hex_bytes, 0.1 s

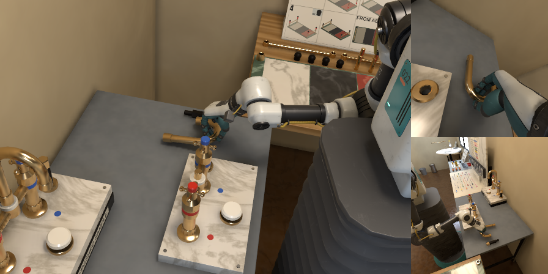R 100 890 952, 2 100 -4, -83 4 55, 17, tips 14 31 124, 22 63 126, 4 63 125, -10 41 57, -22 41 52. Base. Camera 938, 6 69 73, 100 -8 0

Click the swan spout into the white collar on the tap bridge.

80F8067DE818825820FB28008008008008008008008008007F58127F37F98167EC800800800
